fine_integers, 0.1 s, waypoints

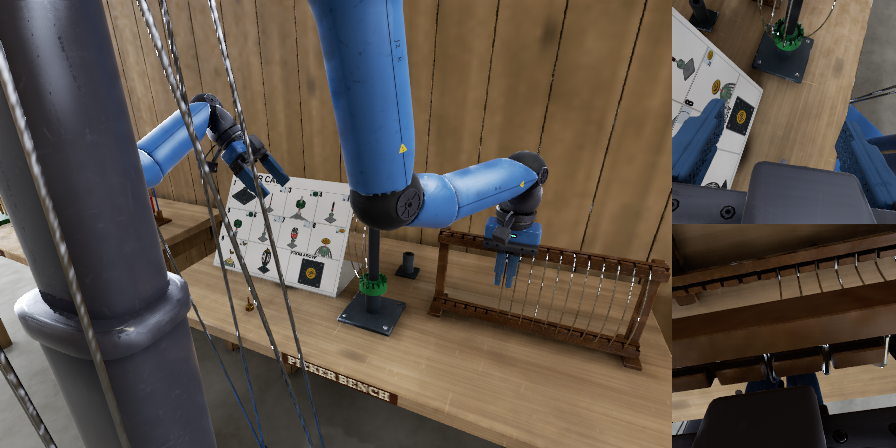R 393 -426 900, 0 0 -100, -6 -100 0, 10. L 353 83 1057, 6 -67 -74, -100 -9 0, 94. Base. Camera -331 -381 1309, 84 38 -40, 40 -92 -3
39275,-42612,89987,-31376,882,27,954,35330,8294,105662,18835,-17202,7248,9396,0,0,0

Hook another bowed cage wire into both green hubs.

39257,-42585,89938,-31370,887,25,977,35383,8238,105648,18888,-17162,7251,9396,-3,28,0
